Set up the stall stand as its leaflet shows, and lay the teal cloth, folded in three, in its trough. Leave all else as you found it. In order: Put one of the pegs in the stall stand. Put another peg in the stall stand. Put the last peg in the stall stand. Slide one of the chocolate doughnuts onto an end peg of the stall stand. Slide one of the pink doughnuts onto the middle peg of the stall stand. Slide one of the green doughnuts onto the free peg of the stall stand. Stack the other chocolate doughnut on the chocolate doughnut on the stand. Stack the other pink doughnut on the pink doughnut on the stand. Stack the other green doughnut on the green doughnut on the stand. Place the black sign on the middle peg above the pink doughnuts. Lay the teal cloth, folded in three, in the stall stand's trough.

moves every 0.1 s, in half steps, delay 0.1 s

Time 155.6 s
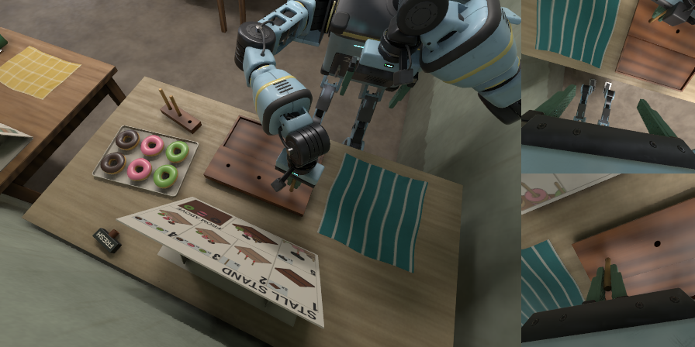C565 R527659314500600500414500550011e499603387 L569612352500600500406500534110e636592337

R500506500e501494503
R500510500
hold
hold
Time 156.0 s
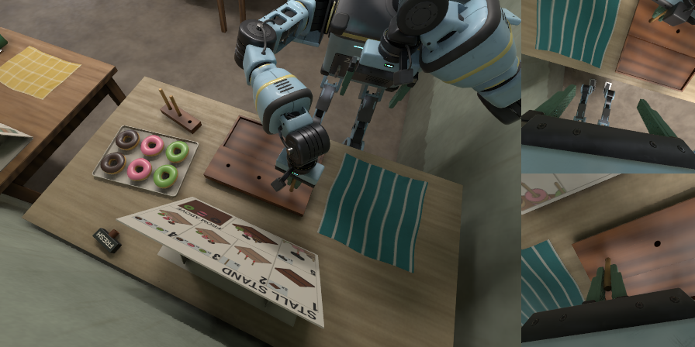C565 R527659314500600499414500550011e499602387 L569612352500600500406500534110e636592337

hold
R500518500
R500522500
R500524500
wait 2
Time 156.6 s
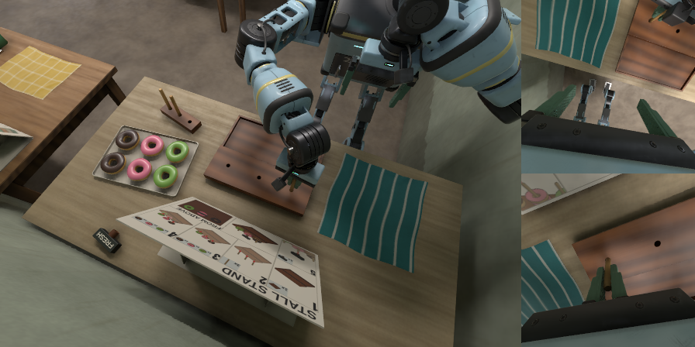C565 R527659314499600499414500550011e499602387 L569612353500600500406500534110e636592337

R500522500
R500520500
R500516500
R500510500
R500506500
R500502500
R500498500
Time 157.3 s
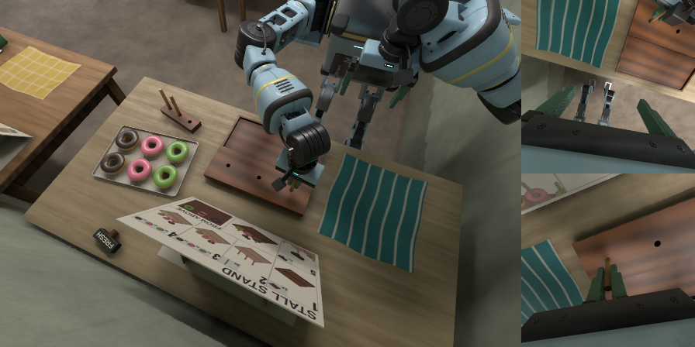C565 R527659314499600500414500550011e499602387 L569612352500600500406500534110e636592337

hold
R500496500
hold
hold
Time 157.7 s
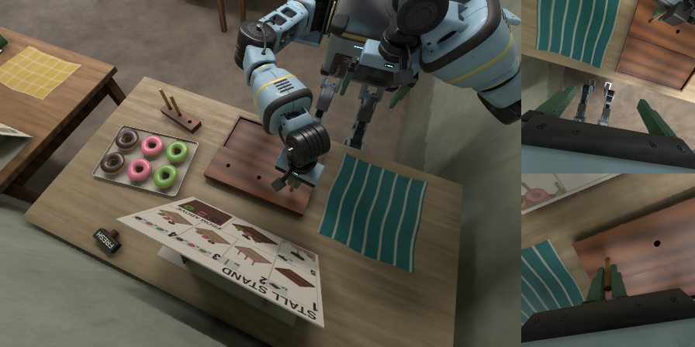C565 R527658314500600500414500550011e499602387 L569612352500600500406500534110e636592337

hold
R500504500
R500506500500500500523
hold
hold
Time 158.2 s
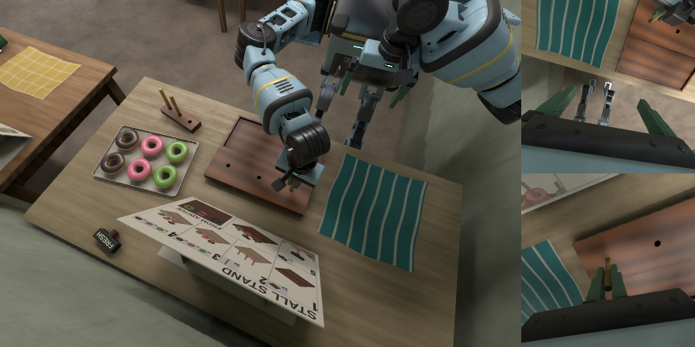C565 R527659314500600500414500550018e499602387 L569612352500600500406500534110e636592337

hold
hold
hold
R500486500
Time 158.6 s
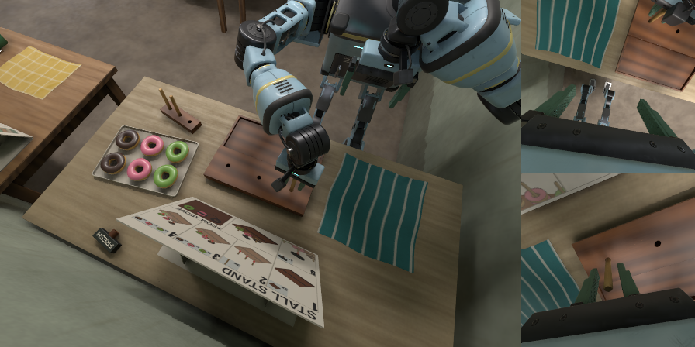C565 R527659314500600500414500550034e499602387 L569612352500600500406500534110e636592337

R500468500
R502448501
R502436501
R490430510e502462508
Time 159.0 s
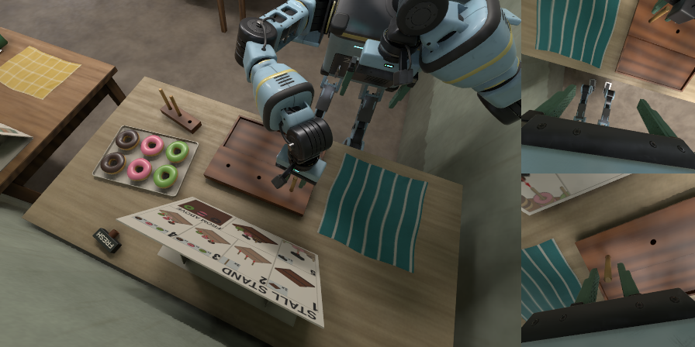C565 R527652314500600500414500550034e500600387 L569612352500600500406500534110e636592337

R475434522e486460524
R455458537
R438486547
R430500551
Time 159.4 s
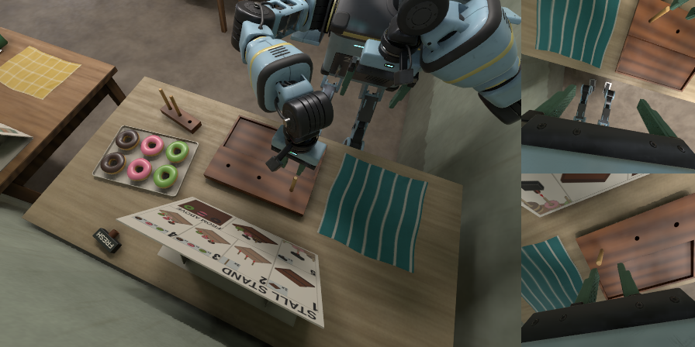C565 R522639319500600500414500550034e496593392 L569612352500600500406500534110e636592337

R430502551
R431500554
R431500554e453502557
R432500553e458498561
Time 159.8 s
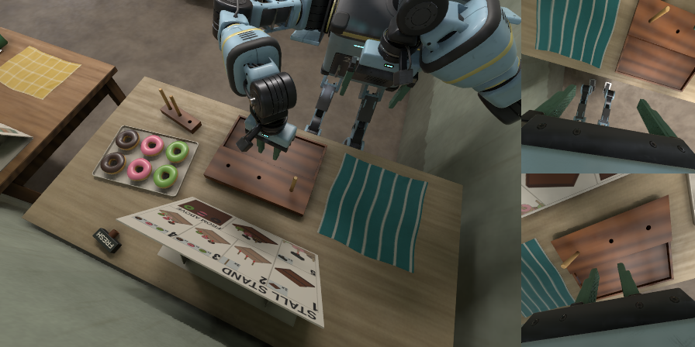C565 R507639330500600499414500550034e483594404 L569612352500600501406500534110e636592336

R432500553
R430498551
R428500552
R430502551
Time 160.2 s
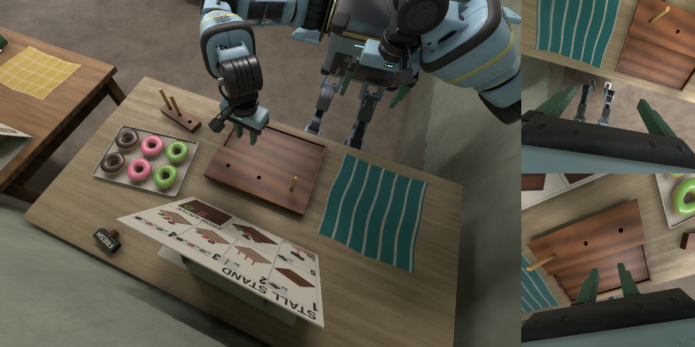C565 R491639342500600499414500550034e475595417 L569612352500600500406500534110e636592336

R433502551
R433502551e478508556
R433502551e482504554
R430500551
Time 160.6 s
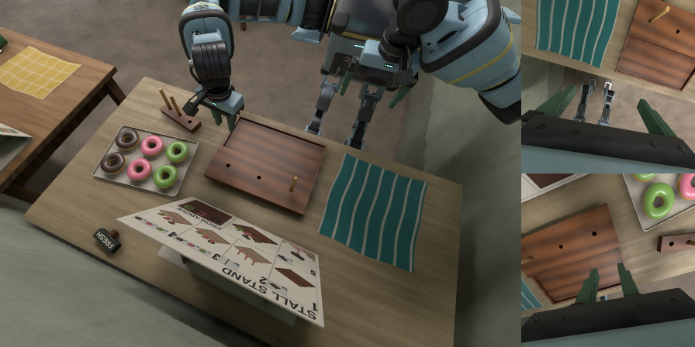C565 R476639353500600499414500550034e469598430 L569612352500600501406500534110e636592336

R430498551
R430500551
R432500553
R431502554
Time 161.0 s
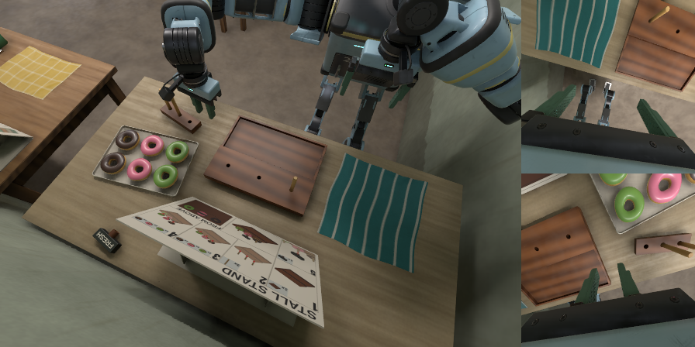C565 R461639365500600500414500550034e465601441 L569612352500600501406500534110e636592337

R430502556
R431500554
R433498551e497504529
R431500550e499502529
